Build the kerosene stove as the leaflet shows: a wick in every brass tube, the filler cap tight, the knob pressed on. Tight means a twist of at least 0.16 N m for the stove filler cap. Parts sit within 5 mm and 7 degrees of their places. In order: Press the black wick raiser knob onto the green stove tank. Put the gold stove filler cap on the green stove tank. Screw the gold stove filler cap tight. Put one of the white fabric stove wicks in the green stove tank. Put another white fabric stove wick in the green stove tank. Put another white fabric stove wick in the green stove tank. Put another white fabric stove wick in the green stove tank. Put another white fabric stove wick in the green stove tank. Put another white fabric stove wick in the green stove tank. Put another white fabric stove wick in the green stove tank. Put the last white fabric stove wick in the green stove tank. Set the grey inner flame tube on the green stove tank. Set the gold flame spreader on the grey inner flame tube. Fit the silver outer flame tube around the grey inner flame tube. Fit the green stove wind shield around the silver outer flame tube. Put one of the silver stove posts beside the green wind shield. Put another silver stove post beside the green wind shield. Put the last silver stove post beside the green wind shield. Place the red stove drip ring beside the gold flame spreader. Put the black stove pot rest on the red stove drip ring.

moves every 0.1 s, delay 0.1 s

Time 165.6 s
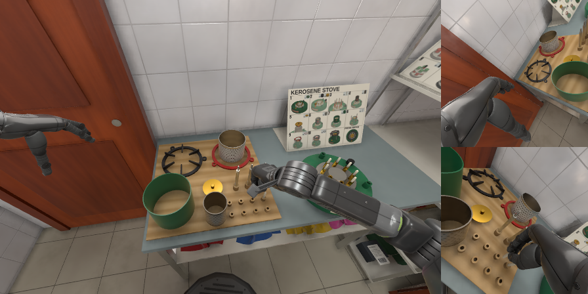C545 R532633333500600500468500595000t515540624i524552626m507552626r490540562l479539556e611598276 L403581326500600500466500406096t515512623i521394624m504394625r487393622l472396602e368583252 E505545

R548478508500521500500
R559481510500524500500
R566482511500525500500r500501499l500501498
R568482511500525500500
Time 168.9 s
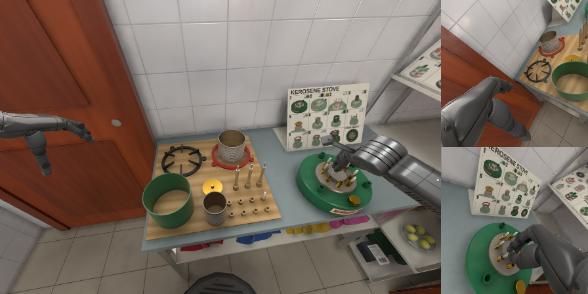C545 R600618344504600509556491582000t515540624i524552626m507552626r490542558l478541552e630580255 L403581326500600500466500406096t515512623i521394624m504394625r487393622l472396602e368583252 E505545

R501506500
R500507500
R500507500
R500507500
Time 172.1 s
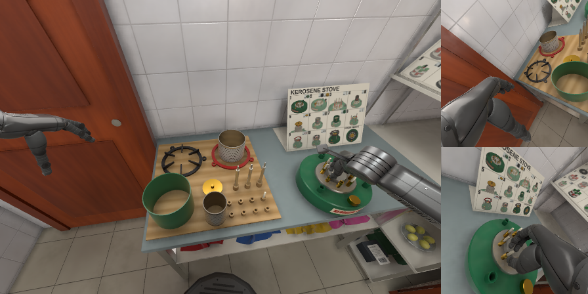C545 R600626344504600509556490582016t515532624i524562626m507562625r490540566l478539559e630582254 L403581326500600500466500406096t515512623i521394624m504394625r487393622l472396602e368583252 E505545

R482485497499496500500
R473494496499489500500
R462503494498482500500
R450510492497477500500
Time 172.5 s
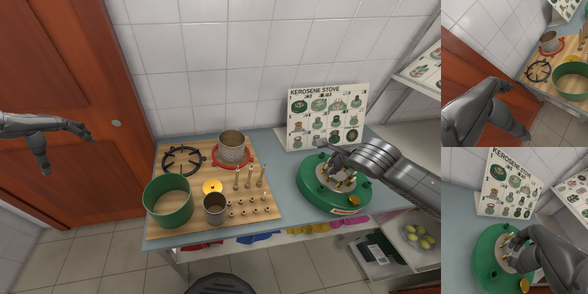C545 R594618343503600509552491585016t515532624i524562626m507562625r490540566l478539559e629581256 L403581326500600500466500406096t515512623i521394624m504394625r487393622l472396602e368583252 E505545

R440514490496475500500
R435514490496474500500
R434514490497474500500e485516520
R434514490497473500500
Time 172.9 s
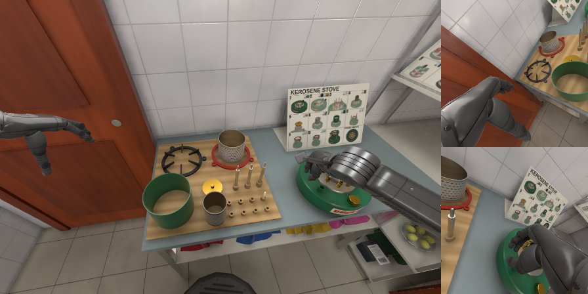C545 R573623340502600505523495597016t515532624i524562626m507562625r490540566l478539559e626586260 L403581326500600501466500406096t515512623i521394624m504394625r487393622l472396602e368583252 E505545

R438514489497474501500
R446512491497476501500
R458513493497481501500
R470517495498488500500
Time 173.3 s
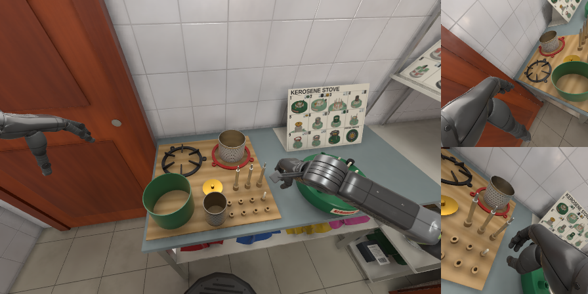C545 R550628336500600502489498599016t515532624i524562626m507562625r490540566l478539559e619592268 L403581326500600500466500406096t515512623i521394624m504394625r487393622l472396602e368583252 E505545

R481521496499494501500
R491523498
R498519499
R501511499500500500500
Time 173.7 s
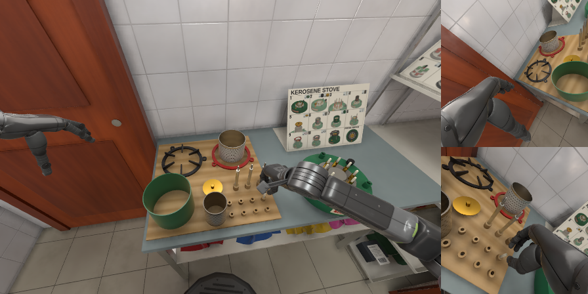C545 R541636334500600500478500598016t515532624i524562626m507562625r490540566l478539559e615597271 L403581326500600500466500406096t515512623i521394624m504394625r487393622l472396602e368583252 E505545

hold
hold
R501504500
R502509500501500500500
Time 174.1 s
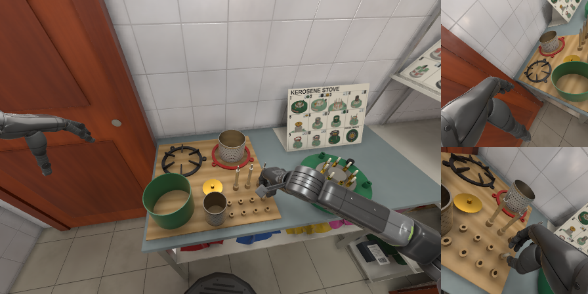C545 R541639334500600500478500598016t515532624i524562626m507562625r490540566l478539559e614598270 L403581326500600500466500406096t515512623i521394624m504394625r487393622l472396602e368583252 E505545

R502513500
R502512500
R501508500
Rt500502500i500496500m500497500
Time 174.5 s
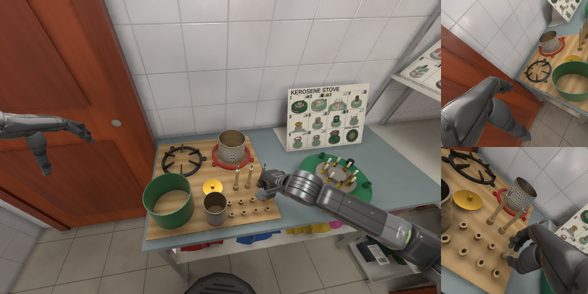C545 R541643334500600500478500598016t515532624i524562626m507562625r490540566l478539559e614599268 L403581326500600500466500406096t515512623i521394624m504394625r487393622l472396602e368584252 E505545

Rt500504500i500494500m500495500
Ri500494500m500495500
Rt500504500i499494499m500495500
Rt500503500i499494500m500495500
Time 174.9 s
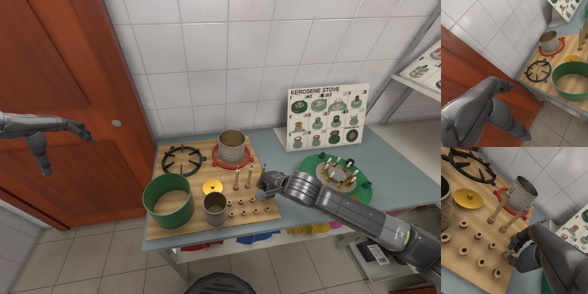C545 R541644334500600500478500598008t515535624i524557626m507558625r490540566l478539559e614600268 L403581326500600500466500406096t515512623i521394624m504394625r487393622l472396602e368584252 E505545

Rt500503500i500495500m500495500
Rt500504500m500495500
Rt500502499i500498499m500499499
Rt500506498i499497499m499498498r500500498l501500498
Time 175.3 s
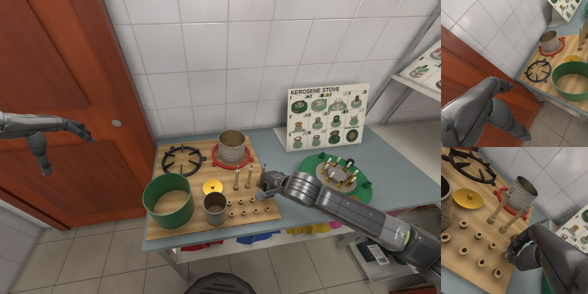C545 R541644334500600500478500598000t515537625i524551626m507553626r490540566l478539559e614600268 L403581326500600500466500406096t515512623i521394624m504394625r487393622l472396602e368584252 E505545

Rr500500497
R501498500t500506498i499497499m500496499l501500497
R501488500t500504499m500497499r500500497e503493505
R502476500t500503499r500500497l500500498
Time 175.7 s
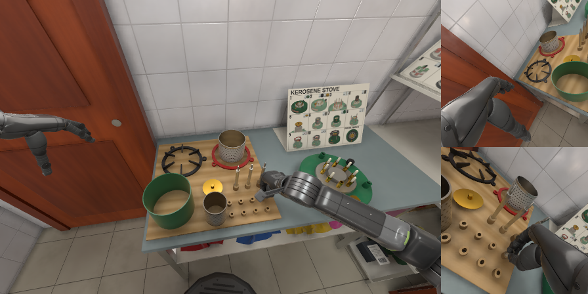C545 R541644334500600500478500598000t515538624i524551626m506553625r490540564l479539558e614600268 L403581326500600500466500406096t515512623i521394624m504394625r487393622l472396602e368584252 E505545

R509468501500501500500
R517469501500503500500r500501498l500501499
R533472503500509500500
R546477503499515500500
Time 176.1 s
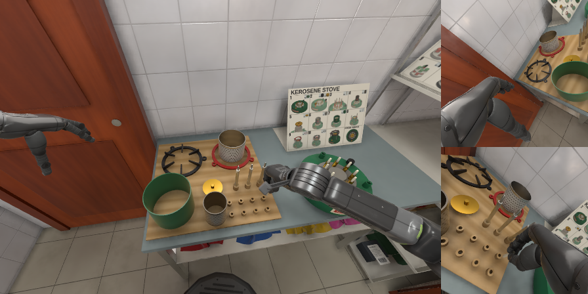C545 R544633335500600501479499598000t515538624i524550625m506553625r490540561l479540555e617595270 L403581326500600500466500406096t515512623i521394624m504394625r487393622l472396602e368583252 E505545

R560478504500520500500
R567477504500521500500
R572476505500522500500
R571476505500522500500e522468473
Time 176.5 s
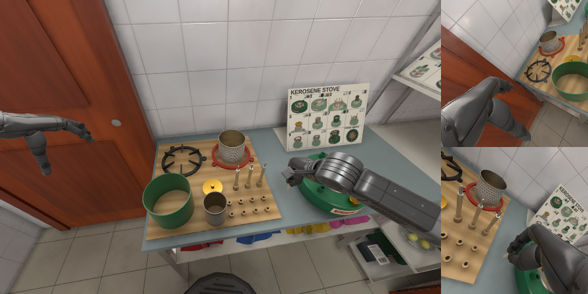C545 R560626336500600500498500600000t515538624i524550625m506553625r491541560l479540555e625586262 L403581326500600500466500406096t515512623i521394624m504394625r487393622l472396602e368583252 E505545

R572476505500522500500
R569476505500521500500
R564478505500520500500
R554483504500518500500
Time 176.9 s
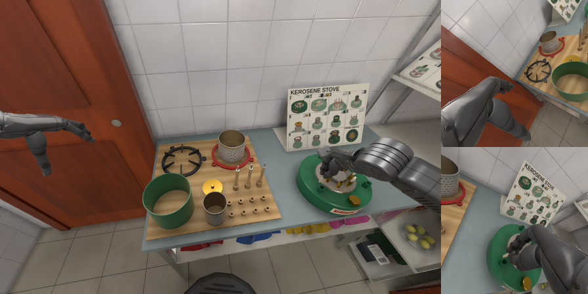C545 R590616338500600501530499595000t515538624i524550625m506553625r491541560l479540555e632575252 L403581326500600501466501406096t515512623i521394624m504394625r487393622l472396602e368583252 E505545

R541492503500514500500
R527503502500508499500
R515514501499504499500
R507519501
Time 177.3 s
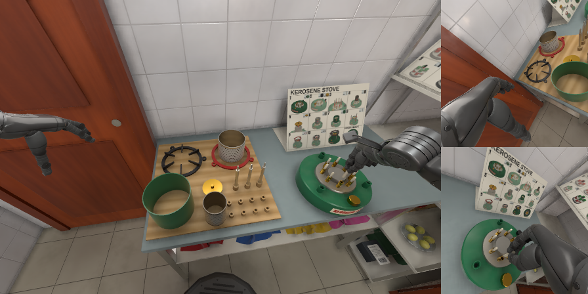C545 R606612339499600501546500589000t515538624i524550625m506553625r491541560l479540555e634571248 L403581326500600501466501406096t515512623i521394624m504394625r487393622l472396602e368583252 E505545

R502515500500500500500
hold
R500501500
hold
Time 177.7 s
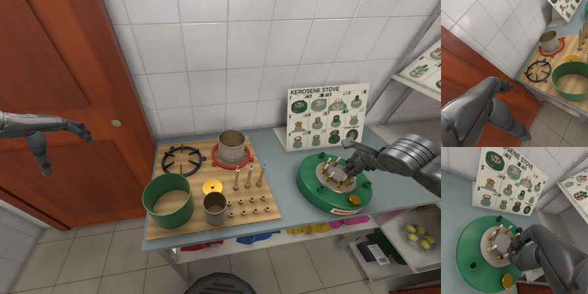C545 R609618339500600500548500588000t515538624i524550625m506553625r491541560l479540555e634572247 L403581326500600500466500406096t515512623i521394624m504394625r487393622l472396602e368583252 E505545

hold
hold
hold
R499501499501500498500
R497502499502500497500
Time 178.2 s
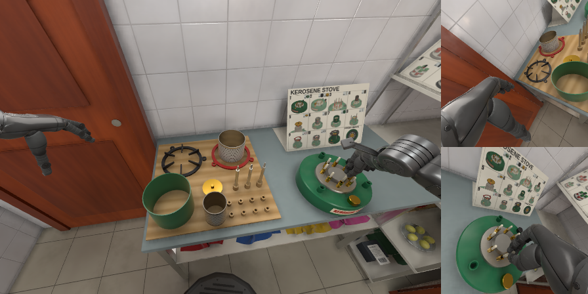C545 R608618339500600500548499588000t515538624i524550625m506553625r491541560l479540555e634572247 L403581326500600501466500406096t515512623i521394624m504394625r487393622l472396602e368583252 E505545

R497505498
R498505499
R500506500500500499500
R500506500
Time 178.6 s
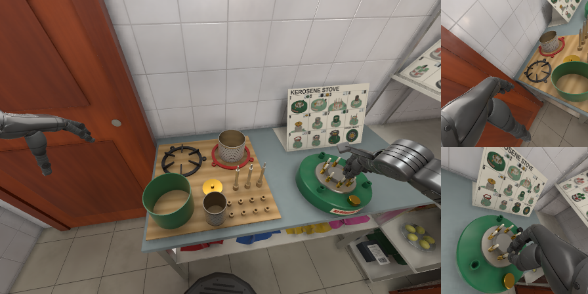C545 R608619339503600502548497588000t515538624i524550625m506553625r491541560l479540555e634573247 L403581326500600501466500406096t515512623i521394624m504394625r487393622l472396602e368583252 E505545

R500507500
R500506500
R500506501
R500506500
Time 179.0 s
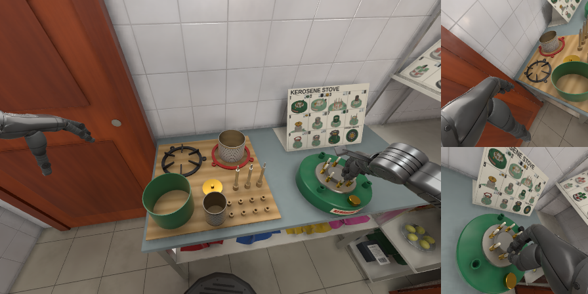C545 R608622339504600502548496588000t515538624i524550625m506553625r491541560l479540555e634574247 L403581326500600501466500406096t515512623i521394624m504394625r487393622l472396602e368583252 E505545

R500506500
R501506500
R501506500
R500506500
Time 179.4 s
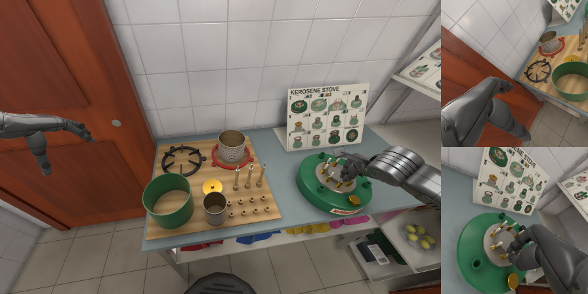C545 R608624339504600502548496588000t515538624i524550625m506553625r491541560l479540555e633574247 L403581326500600501466500406096t515512623i521394624m504394625r487393622l472396602e368583252 E505545

R500506500
hold
hold
hold
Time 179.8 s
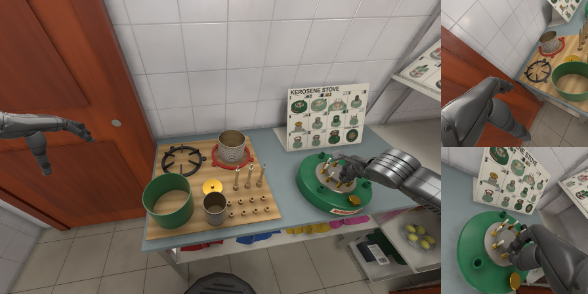C545 R608627339504600502548496588000t515538624i524550625m506553625r491541560l479540555e633575247 L403581326500600501466500406096t515512623i521394624m504394625r487393622l472396602e368583252 E505545

Rm500498499r499500500
Rt500502500i500501500m500500499r499500501l500500501
Rt500497500i501507501m500505500r500500504l500499502
Rt500494500i501510500m500508500r500499505l500499504
Ri501510500m500508500r500499505l500498503
Ri499507500r500500502l500499502
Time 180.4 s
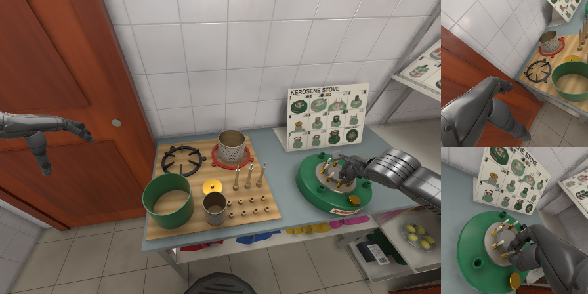C545 R608627339504600502548496588006t515536624i524556626m506557625r490540563l479540557e633575247 L403581326500600501466500406096t515512623i521394624m504394625r487393622l472396602e368583252 E505545

Ri499503500r500500501
hold
R500499500
R499489500
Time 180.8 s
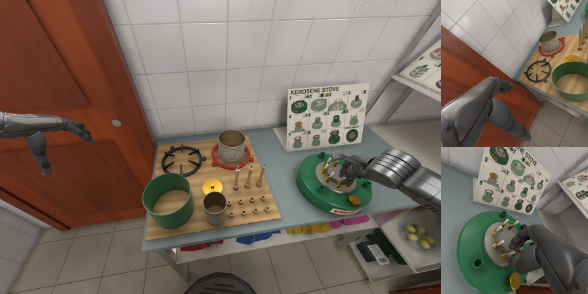C545 R608627339504600502548496588015t515532624i523562625m506562625r490540566l478539559e633575247 L403581326500600501466500406096t515512623i521394624m504394625r487393622l472396602e368583252 E505545

R498478500t500497500i500503500m500502500
R492473500500498500500t500491500i500508500m500508500
R483478499500496500500t500486500i500513500m500513500
R467487497499491500500t500483500i500516500m500516500
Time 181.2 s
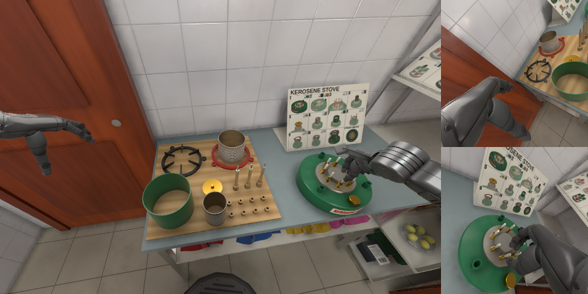C545 R606619339504600502547496588026t515527624i523567625m506567625r490540566l478539559e633574247 L403581326500600501466500406096t515512623i521394624m504394625r487393622l472396602e368583252 E505545

R453494496499486501500t500482500i500517500m500517500e495507514
R439499495499482501500t500482500i500518500m500517500e492512520
R431501494499481501500t500482500i500518500m500518500e488517526
R427501493499480500500t500486500i500513500m500514500
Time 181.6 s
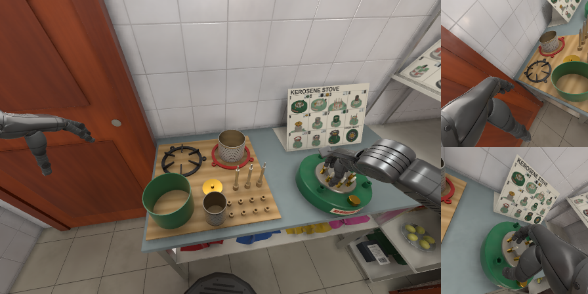C545 R587617337503600502530497595070t515504624i524590626m506589625r490540566l478539559e632576252 L403581326500600501466500406096t515512623i521394624m504394625r487393622l472396602e368583252 E505545

R427501493499479500500i500507500
R426501492499478501500
R426501491499478501500
R427501489499479501500
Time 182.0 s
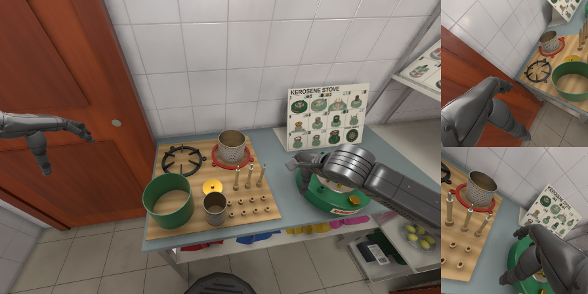C545 R563618334502600501507498600092t515493624i524600626m506600625r490540566l478539559e625585265 L403581326500600500466500406096t515512623i521394624m504394625r487393622l472396602e368583252 E505545

R427501487500479501500e465518538
R427501485499480501500e462516538
R429500484499480501500e458514537
R429501482499480501500e454514535
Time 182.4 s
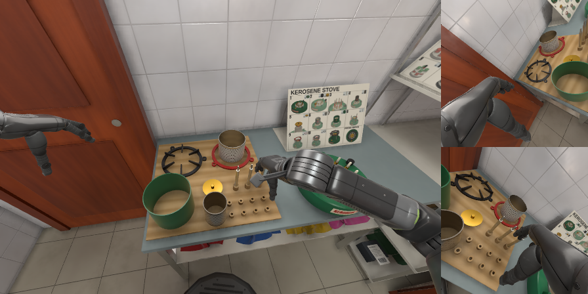C545 R532619329501600501476499597092t515493624i524600626m506600625r490540566l478539559e612592279 L403581326500600500466500406096t515512623i521394624m504394625r487393622l472396602e368583252 E505545

R431501482499480501500e452512532
R434501482500481501500e453509528
R442501483500482501500
R456507486500486501500
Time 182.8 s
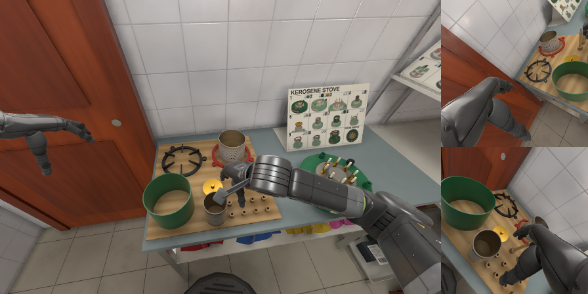C545 R506619322501600500452500588092t515493624i524600626m506600625r490540566l478539559e594597291 L403581326500600500466500406096t515512623i521394624m504394625r487393622l472396602e368583252 E505545

R470513490499491501500
R485519495
R494521497
R499516499
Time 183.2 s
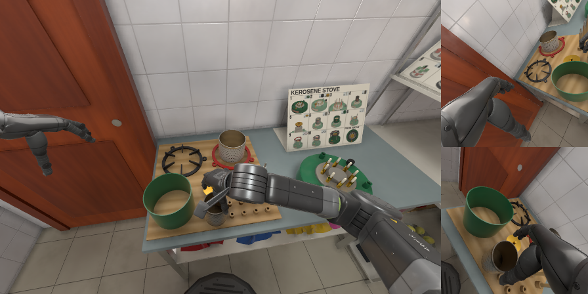C545 R495625319500600499443501582092t515493624i524600626m506600625r490540566l478539559e585600294 L403581326500600500466500406096t515512623i521394624m504394625r487393622l472396602e369583252 E505545

hold
R501501500501500500500
hold
hold
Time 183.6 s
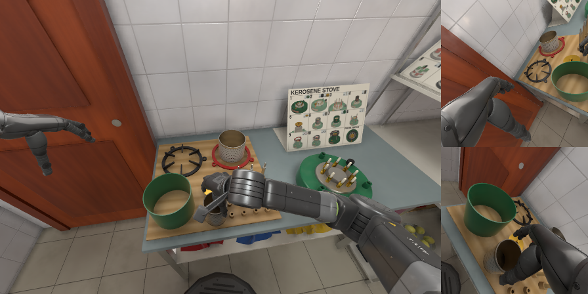C545 R495628319500600500443500582092t515493624i524600626m506600625r490540566l478539559e585602293 L403581326500600501466500406096t515512623i521394624m504394625r487393622l472396602e368583252 E505545

R501505500500499500500
R501512501
R501516500
R501515500
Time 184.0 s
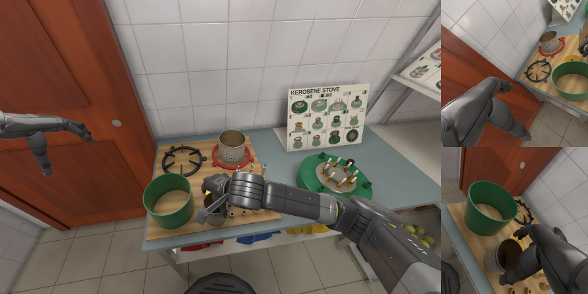C545 R495631319501600500442500582092t515493624i524600626m506600625r490540566l478539559e585603292 L403581326500600500466500406096t515512623i521394624m504394625r487393622l472396602e368583252 E505545

R501510499
Rt500504500i500498500m500497500
R501500500t500506500i500496500m500495500
Rm500495500
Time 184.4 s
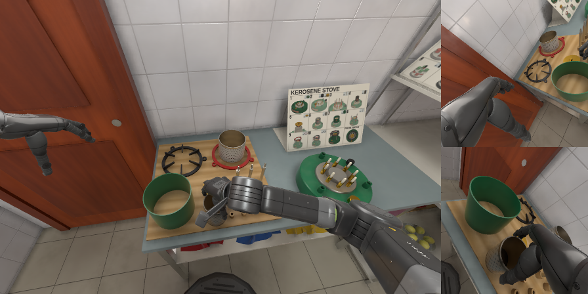C545 R495634319500600500442500582090t515494624i524599626m506600625r490540566l478539559e586605290 L403581326500600500466500406096t515512623i521394624m504394625r487393622l472396602e368583252 E505545

Rt500505500i500497500m500495500
Rt500505500i500496500m500495500
Rt500503500m500495500
Rt500499500i500497499m500499500
Rt500499500i500497500
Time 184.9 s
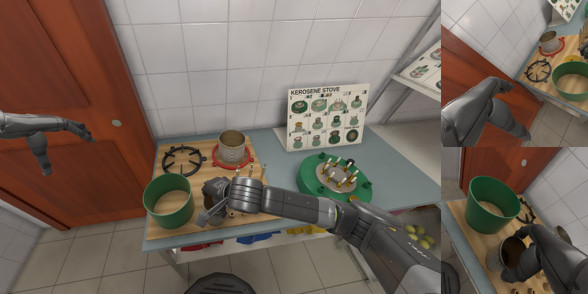C545 R495634319500600500442500582077t515500624i524592625m506593625r490540566l478539559e586605290 L403581326500600500466500406096t515512623i521394624m504394625r487393622l472396602e368583252 E505545

R501497500i500496500
R501488500t500509501i500498501m500497500
R502478500t500516501i500495501m500493500r500500497l501501498
R505473501500501501500t501521500i499493500m500491499l501501497
R511475502500502500500i499491500m500490499r500500497
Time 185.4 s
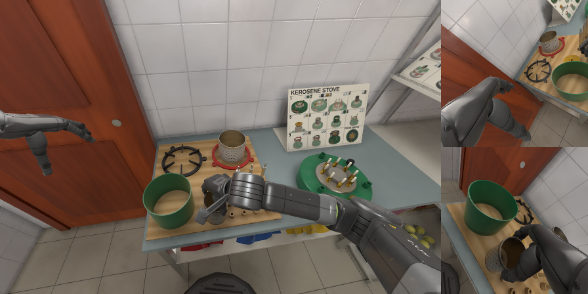C545 R495630319500600500442500582075t515502625i524591626m506592625r490540565l478539559e585603292 L403581326500600500466500406096t515512623i521394624m504394625r487393622l472396602e368583252 E505545

R524480506500506500500r500500497l501501498e516488502
R536484509500509500500t500517500r500500497l501501498e526488495
R551486513500513500500r500500497l500500498e536487488
R560484515500515500500r500500497l500500498e541485482
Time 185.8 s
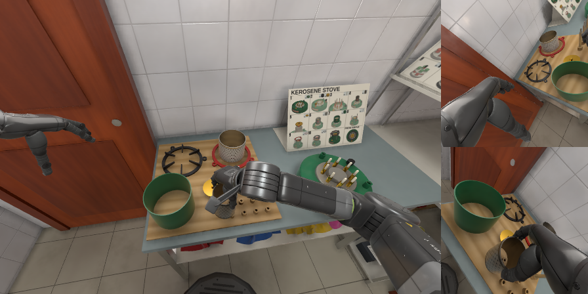C545 R502623321500600500448500585074t516503625i524591626m506592625r490540561l479540555e591599292 L403581326500600500466500406096t515512623i521394624m504394625r487393622l472396602e369583252 E505545

R565482517500517500500e543483479
R566481518500517500500r500501498l500501498e542481476
R567482518500517500500e540479474
R567482518500517500500
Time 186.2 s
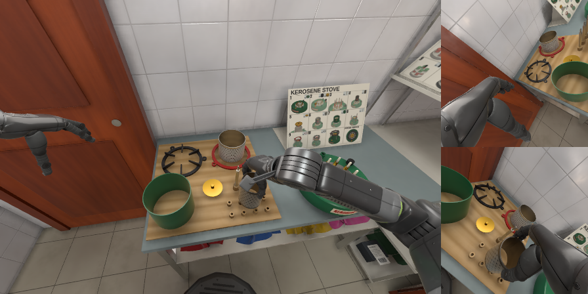C545 R528616328500600500469500595074t515503625i524591625m506592625r490540558l479541552e606593284 L403581326500600501466501406096t515512623i521394624m504394625r487393622l472396602e368583252 E505545

R568481518500518500500r500501499l500501499
R567481518500517499500
R568482518500518499500
R568482518500517500500r499501499
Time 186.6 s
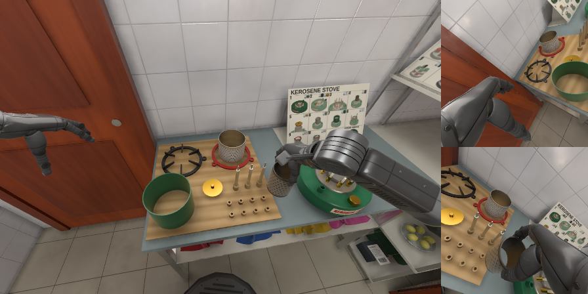C545 R553609335500600500492500600074t515503625i524591625m506592625r490541557l478542551e620585273 L403581326500600500466501406096t515512623i521394624m504394625r487393622l472396602e368583252 E505545

R568482518500518500500
R567481518500517500500
R567481518500517499500e514480482
R567481517500517499500
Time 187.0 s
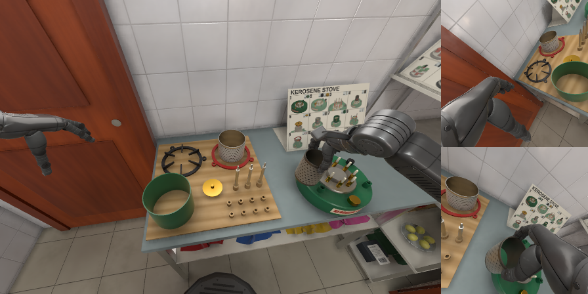C545 R578602342500600500514500599074t515503625i524591625m506592625r490542556l478542551e627578264 L403581326500600500466500406096t515512623i521394624m504394625r487393622l472396602e368583252 E505545

R566482517500517500500
R561483516500516500500
R550487514500514500500
R539491510500512499500
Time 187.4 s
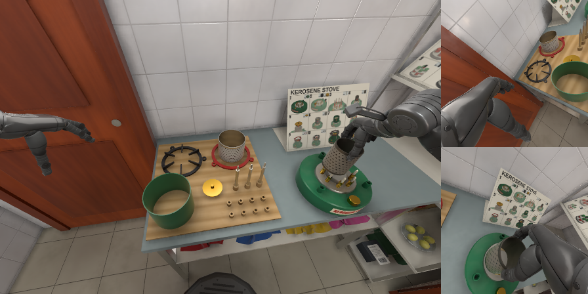C545 R602596349499600500535501594074t515503625i524591625m506592625r490542556l478542551e630572260 L403581326500600501466500406096t515512623i521394624m504394625r487393622l472396602e368583252 E505545

R526500507
R515509504
R506517501
R502520500
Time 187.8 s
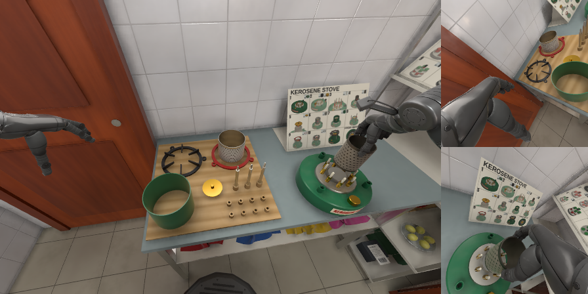C545 R611596351500600499543501590074t515503625i524591625m506592625r490542556l478542551e631571260 L403581326500600500466500406096t515512623i521394624m504394625r487393622l472396602e368583252 E505545

R500514499
hold
R500499500501501500500
hold
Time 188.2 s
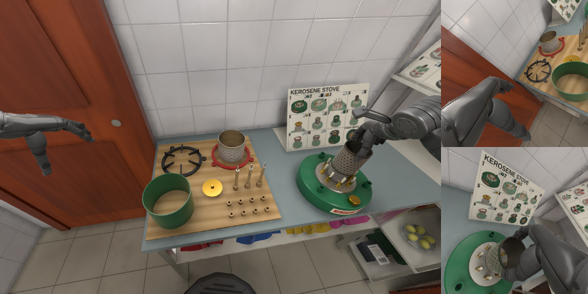C545 R612602351500600500543500590074t515503625i524591625m506592625r490542556l478542551e631573258 L403581326500600500466500406096t515512623i521394624m504394625r487393622l472396602e368583252 E505545

R500499500
hold
R500501500
R500503501499500498500
R500510501
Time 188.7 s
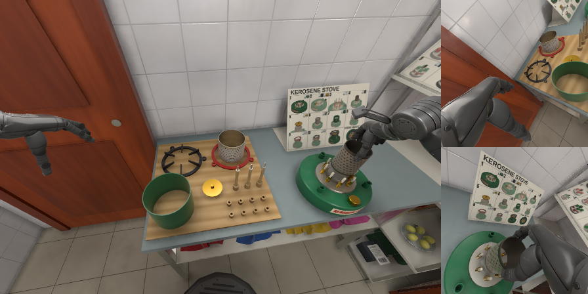C545 R612602351500600500544500590074t515503625i524591625m506592625r490542556l478542551e631573258 L403581326500600500466500406096t515512623i521394624m504394625r487393622l472396602e368583252 E505545

R500517501
R500523500
R500522500
R500519499
